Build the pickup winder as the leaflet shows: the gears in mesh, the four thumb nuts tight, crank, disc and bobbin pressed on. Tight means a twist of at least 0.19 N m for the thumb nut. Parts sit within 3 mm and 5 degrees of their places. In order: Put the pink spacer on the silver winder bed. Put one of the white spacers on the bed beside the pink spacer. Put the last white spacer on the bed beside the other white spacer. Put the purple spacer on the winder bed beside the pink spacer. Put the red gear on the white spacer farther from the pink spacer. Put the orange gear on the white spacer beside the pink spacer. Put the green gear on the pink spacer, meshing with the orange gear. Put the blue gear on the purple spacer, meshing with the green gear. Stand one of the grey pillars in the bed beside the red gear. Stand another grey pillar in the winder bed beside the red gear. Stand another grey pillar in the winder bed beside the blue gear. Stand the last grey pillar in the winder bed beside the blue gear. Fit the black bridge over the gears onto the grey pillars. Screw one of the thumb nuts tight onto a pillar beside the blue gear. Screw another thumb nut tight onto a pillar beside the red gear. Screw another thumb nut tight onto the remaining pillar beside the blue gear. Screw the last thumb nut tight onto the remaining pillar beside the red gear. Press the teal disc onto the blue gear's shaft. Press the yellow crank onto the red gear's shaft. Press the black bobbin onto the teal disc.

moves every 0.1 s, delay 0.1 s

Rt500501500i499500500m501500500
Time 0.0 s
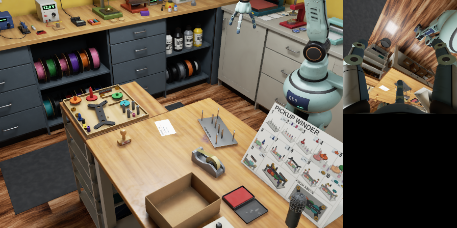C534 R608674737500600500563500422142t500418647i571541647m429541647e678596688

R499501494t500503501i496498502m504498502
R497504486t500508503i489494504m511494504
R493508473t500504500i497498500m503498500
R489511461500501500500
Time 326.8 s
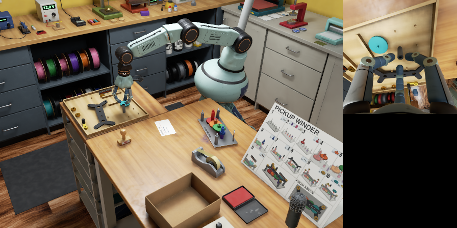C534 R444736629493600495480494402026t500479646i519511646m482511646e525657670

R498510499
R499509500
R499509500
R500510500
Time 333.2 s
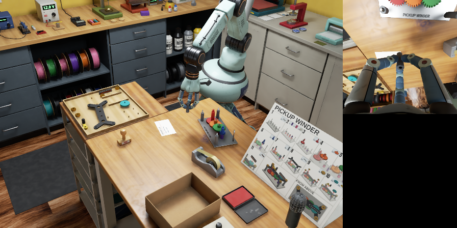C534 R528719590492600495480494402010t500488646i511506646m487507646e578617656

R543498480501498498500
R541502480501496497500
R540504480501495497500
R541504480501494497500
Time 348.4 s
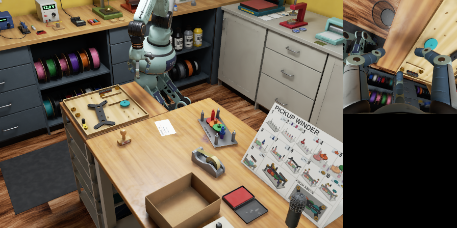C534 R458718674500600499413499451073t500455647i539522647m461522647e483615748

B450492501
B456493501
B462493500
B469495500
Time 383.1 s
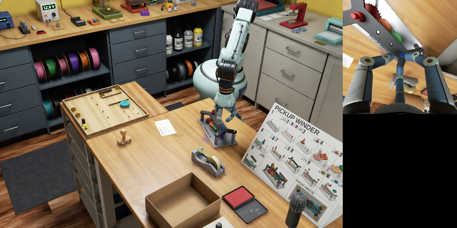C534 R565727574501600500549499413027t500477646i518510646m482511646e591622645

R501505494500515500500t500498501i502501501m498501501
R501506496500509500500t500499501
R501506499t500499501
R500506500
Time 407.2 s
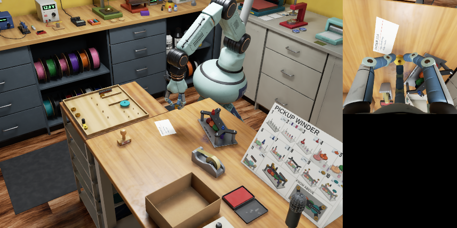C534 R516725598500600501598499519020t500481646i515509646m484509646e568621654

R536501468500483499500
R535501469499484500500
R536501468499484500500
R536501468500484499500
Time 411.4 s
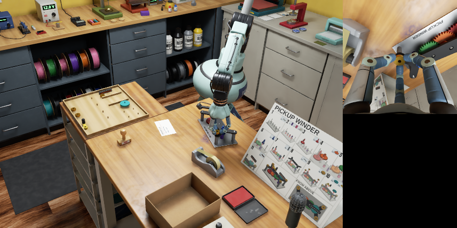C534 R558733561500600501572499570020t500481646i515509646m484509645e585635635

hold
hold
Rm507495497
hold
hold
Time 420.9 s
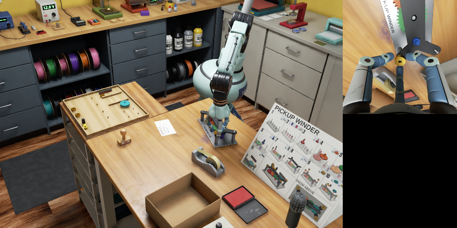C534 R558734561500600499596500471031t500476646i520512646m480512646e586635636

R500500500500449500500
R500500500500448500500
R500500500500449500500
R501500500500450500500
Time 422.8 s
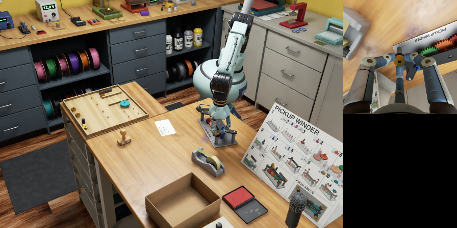C534 R558734561501600500560500580022t500481647i516509646m483510646e585635635

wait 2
R500500501
R500500501500501500500
R500500501500510500500
R500500501500522500500t500509496i491495496m510495495
R500500501500536500500t500510495i490495495m511494494
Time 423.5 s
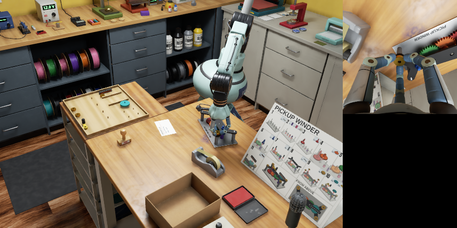C534 R558734561501600499572500570020t500481647i515509646m484509646e585635636

R500500500501547500500t500511494i489494494m513493493
R500500500501551500500t500511495
R500500501501551500500
R500500501500551500500m512492494
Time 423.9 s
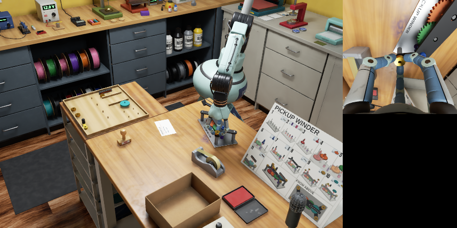C534 R558734561500600500599500514020t500482646i515509646m484510646e585635635

R500500500500551500500
R500499500500551500500
R500499500501551499500
R500499500501551499500
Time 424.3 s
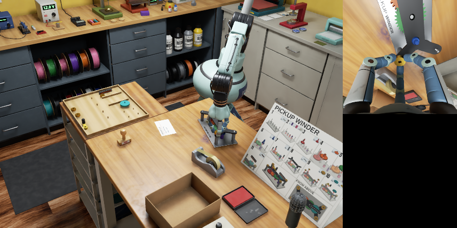C534 R558734561500600500581500442020t500482646i515509646m484510646e586635635

R499499500500552500500
R499499500500551500500i488494494
R499499501500551500500
R499500501501552500500
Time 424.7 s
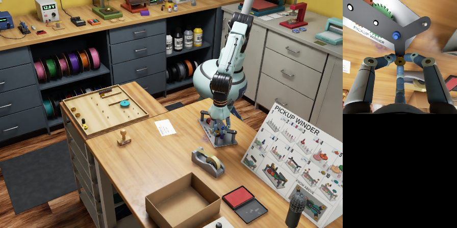C534 R558734561501600500518500402020t500483646i516509646m485510646e585635635

R499499500501551500500
R499499500500551500500
R499500500500551500500i486495494
R499499500500552500500
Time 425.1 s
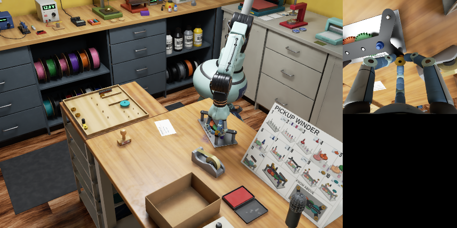C534 R558734561501600500445500417020t500482646i516509646m485510646e585635635

R499499501500552500500
R499500501500551500500
R499500501501550500500
R499499501501551500500
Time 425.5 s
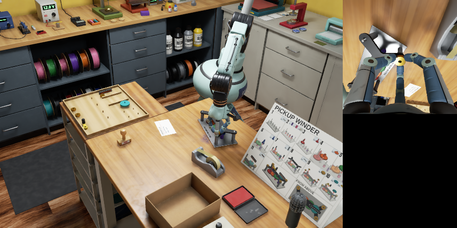C534 R558734561501600500401501489020t500482646i516510646m485510646e585635635

R499499501500551500500
R499499501500552500500
R499499501500551500500
R499499501501551500500
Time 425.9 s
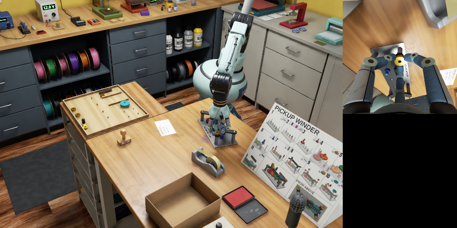C534 R558734561501600499415501553020t500482646i515509646m485509646e585635635

R499499501501551500500
R500499501500551500500
R500499501500549500500
R500499501500540500500
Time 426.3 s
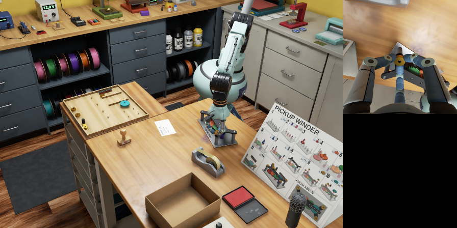C534 R558734561501600499484501599020t500482647i515510646m484509646e585635636

R500499501501530500500
R500499501501516500500
R500499501500505500500
hold
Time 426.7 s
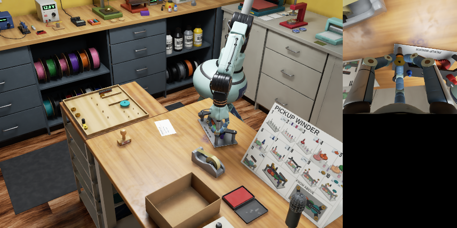C534 R558734561501600500512500599020t500482646i514510646m484509646e585635635

Rt500511494i489495494m512494493
Rt500509496i491497496m510495495
Rt500503499i497499499m503498499
Rt500499500i501501500m499500500
Rt500497500i503502500m497501500
Rt500497500i503502500m497502500
hold
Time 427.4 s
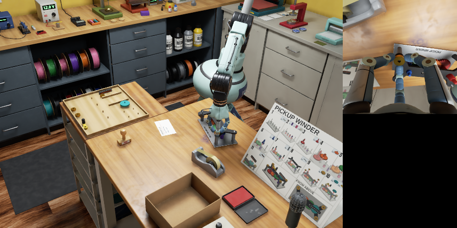C534 R558734561501600499512501599025t500479647i516511646m482510646e585635636

Rm500501500
Rt500499500i502500500m500501500
hold
Rm499500500
Ri501500500
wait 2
R500500500500489500500
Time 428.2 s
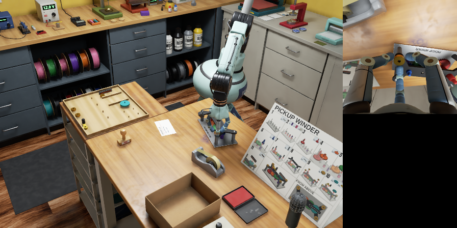C534 R558734561501600499512501599030t500477647i520512646m480511646e585635636

R500500500500477500500
R500500500500464500500
R499500501500455500500
R500500501499451500500
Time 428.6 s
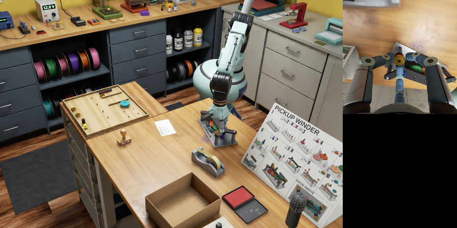C534 R558734561501600500471500596030t500477647i520512646m480511646e585635636

R500500500499449501500
R500500499500449501500
R501500499500448500500
R500500500500449500500
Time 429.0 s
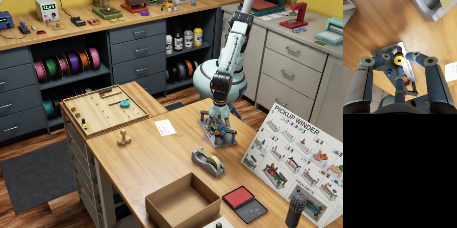C534 R558734561500600500413500549030t500477647i520512646m480511646e585635636

R500500500499449500500
R500500500499449500500
R500500500500449500500
R500500500500449501500
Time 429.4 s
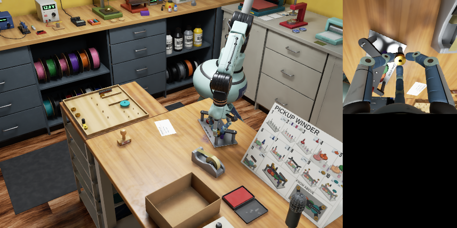C534 R558734561501600499403500475030t500477647i520512646m480511646e585634636

R500501500500449501500
R500500500500449500500
R499500500500449500500
R499500500500449500500
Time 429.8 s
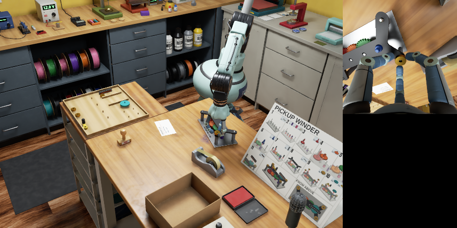C534 R558734561501600499448500415030t500477647i520512646m480511646e585635636

R500500500500450500500
R501500500499449500500
R500500500499448500500
R500500500500449501500
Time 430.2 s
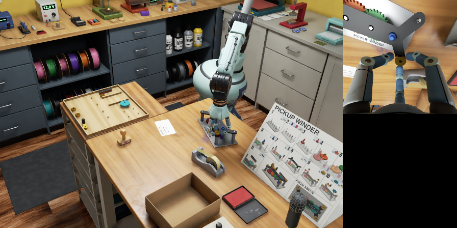C534 R558734561501600499531499405030t500477647i520512646m480511646e585635636

R500500500500449501500
R500500500500450500500
R500500500500449500500
R500500500499448501500
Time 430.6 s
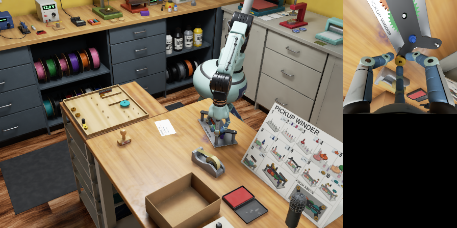C534 R558734561501600499583499444030t500477647i520512646m480511646e585635636

R500500500499448501500
R500500500500449500500
R500500500500449500500
R500500500500450501500
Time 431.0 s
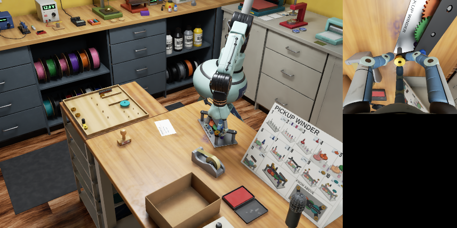C534 R558734561501600499596499527030t500477647i520512646m480511646e585635636

R500500500500451501500
R500500500500459500500
R500500500500471500500
R500500500499484500500
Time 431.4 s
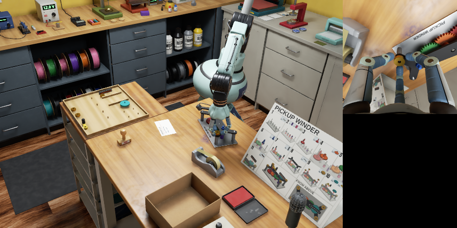C534 R558734561501600500564500577030t500477647i520512646m480511646e585635635

hold
R500499500500500500500
hold
hold
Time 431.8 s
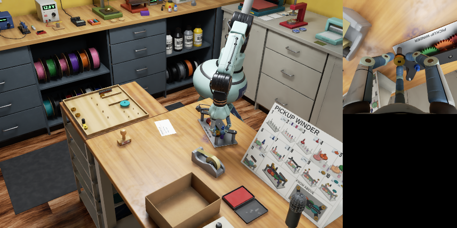C534 R558734561501600499560500580030t500477647i520512646m480511646e585635636

Rt500506499i496498500m504498500
hold
Rt500505500i496498500m504498500
Rt500500501i498499500m501500500
Rt500504498i496497498m505497497
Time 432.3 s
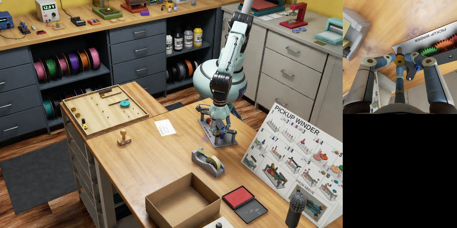C534 R558734561501600499560500580023t500481647i517510646m482510647e585635636

Rt500508496i491495495m510494495
Rt500511494i488493493m514492493
Rt500507497i493496497m509495496
Rm508495496
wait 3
R500500501
R500501501500502500500
R500501501500511500500
R500500500500522500500t500508496i492496496m509494495
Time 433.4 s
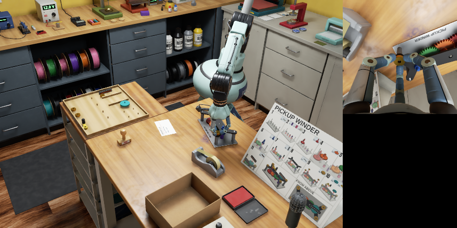C534 R558734561501600499561500579021t500481646i515508646m483509646e585635636

R500500500500535500500t500510495i491495495m511493494
R500501500500545499500t500508496i492496496m509494495
R500500500501551499500t500507497i493496497m508494496
R500500500501552499500t500508497i491496496m509493496
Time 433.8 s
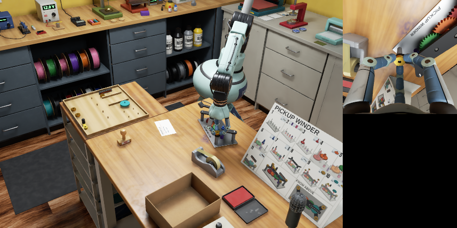C534 R558734561501600499591500541020t500482646i515508646m484510646e585635636

R500501500500551500500t500509496i490495495m511492494
R500500500500550500500t500510496i489494494m512491494
R500500500500551500500
R500500500501551499500
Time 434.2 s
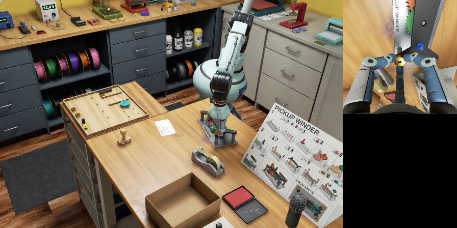C534 R558734561501600499591499458020t500482646i515509646m483510646e586635636

R500500500501552499500
R499500500500551500500
R499500500500551500500
R499500500500552499500
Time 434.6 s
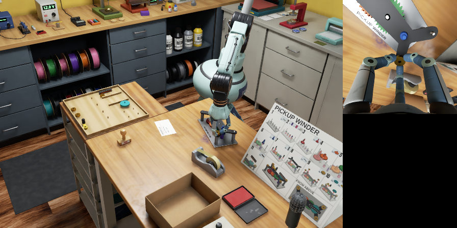C534 R558734561500600499535499406020t500483646i515509646m484510646e585635636

R499500501500551499500
R499500501500551500500
R499500501501551500500
R500500501501551499500
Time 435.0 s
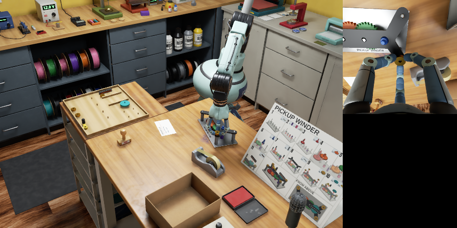C534 R558734561500600499469499405020t500483646i516509646m484510646e586635636

R500500501500551499500
R499500501500551500500
R499500501500551500500i487495494m509490494
R499500501500551500500
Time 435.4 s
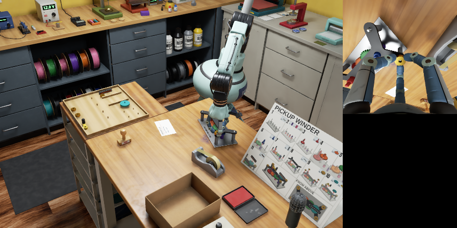C534 R558734561500600499412500453020t500482646i516509646m485510646e585635636

R499500501500551499500
R499500501501551499500
R499499501501551500500
R500500501500550500500
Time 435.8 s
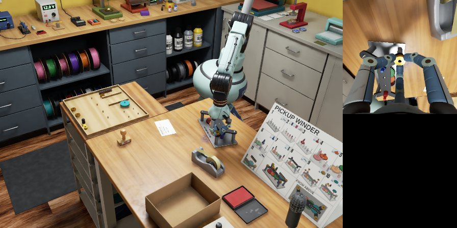C534 R558734561501600499404501528020t500482646i516509646m484509646e585635636

R500500501500551500500
R500499501500551499500
R500500501501552499500
R500500501501550500500
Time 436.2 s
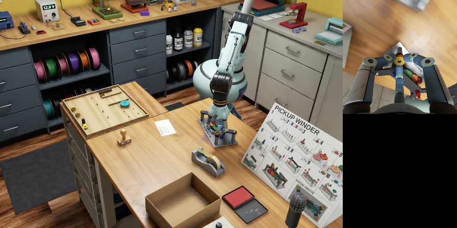C534 R558734561501600499458501591020t500481646i515509646m484508646e585635636

R500499501500540500500t500511495i490495495m511493495
R500500501500529500500
R500500501500516500500
hold
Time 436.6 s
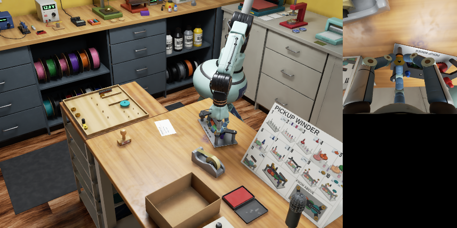C534 R558734561501600499508501600020t500481646i515509645m483508646e585635636

hold
Rt500508496i493496497m509495496
Rt500503499i497499499m503498499
Rt500499500i501501500m499500500
Rt500497500i503502500m497502500
R500500500
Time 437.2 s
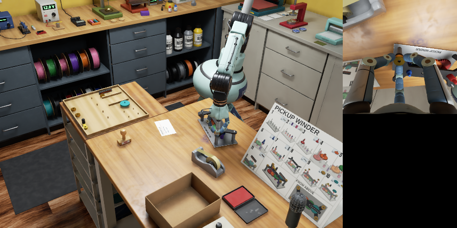C534 R558734561500600499513501599023t500479647i516509646m482509646e585635636

hold
Rt500499500
Ri501501500
Ri502501501m499501500
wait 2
R500500500500490500500i501501500m500501500
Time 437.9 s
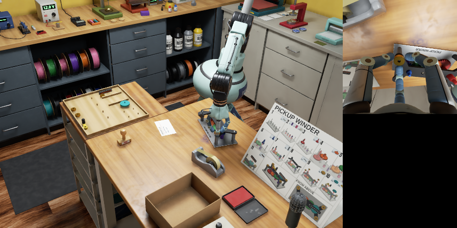C534 R558734561500600499512501599030t500477647i519511647m479511646e585635636

R500500500500477500500
R500500500500464500500
R500500500500454501500
R501500499500450501500
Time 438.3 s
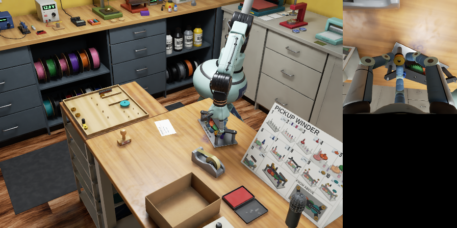C534 R558734561501600499472501596030t500477647i520512646m480511646e585635636

R501500499500449500500
R500500500500449500500
R500500500500449500500
R500500500500449500500
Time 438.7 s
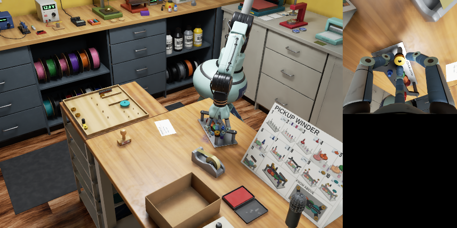C534 R558734561500600500409500541030t500477647i520512646m480512646e586635635

R500501500499449500500
R500500501499448500500
R500499501500449501500
R499500500500449501500
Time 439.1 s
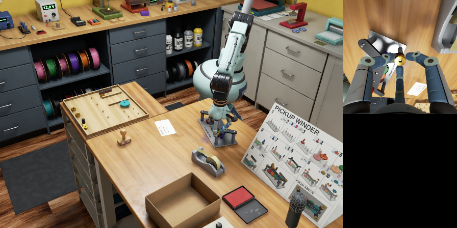C534 R558734561500600499406500466030t500477647i520512646m480512646e586634636

R500501500500449500500
R500500500500448500500
R500499500500449501500
R500500500499449501500
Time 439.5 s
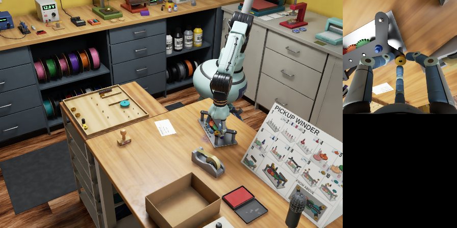C534 R558734561500600499456499410030t500477647i520512646m480512646e586634636

R500501500500449500500
R500500500500449500500
R500500500500449500500
R500500500500449501500
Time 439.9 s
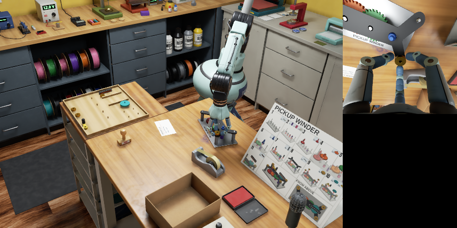C534 R558734561501600499521499402030t500477647i520512646m480512646e585635636

R500500500500449501500
R500500500500449500500
R500500500500449500500
R500500500499449501500
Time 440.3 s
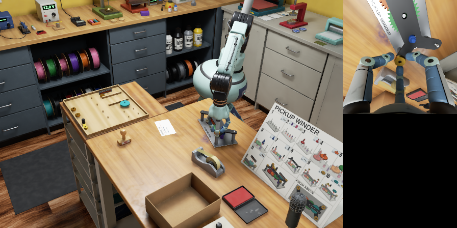C534 R558734561501600499583499444030t500477647i520512646m480512646e585635636

R500500500499449501500
R500499500500449500500
R500500500500449500500
R500500500500449501500
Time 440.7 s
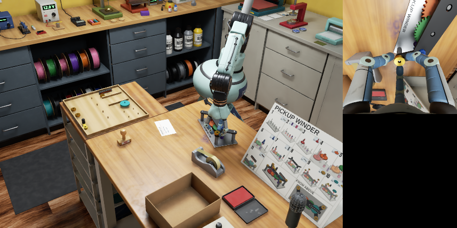C534 R558734561501600499598499517030t500477647i520512646m480512646e585635636

R500500500500451501500
R500500500500459500500
R500500500500471500500
R500500500499484500500
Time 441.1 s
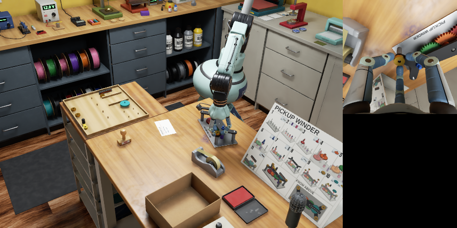C534 R558734561501600500564500577030t500477647i520512646m480512646e585635635

hold
hold
hold
Rt500505500i496498500m504498500
hold
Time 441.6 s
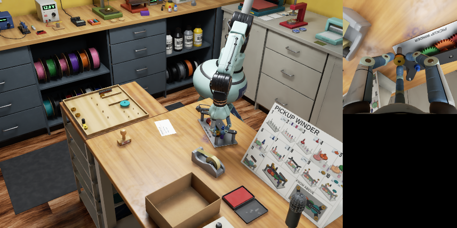C534 R558734561501600499561500580029t500478647i520512646m480511646e585635636

Rt500505500i496498500
Rt500500499i496497500m504498500
R500500500t500504498i497498498m504498498
Rt500508497i493496496m508495496
Rt500510496i492495495m509494495
Rt500508497
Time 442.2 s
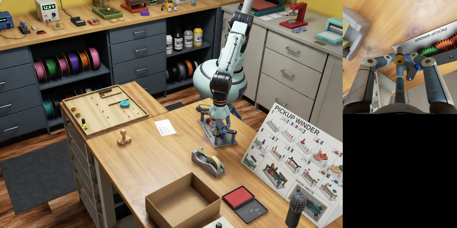C534 R558734561501600499561500580021t500481646i515509646m484510646e585635636

hold
Ri493496497
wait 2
R500500500
R500500500500502500500
R500500500501510500500
R500500500501521500500
R500500501500534500500
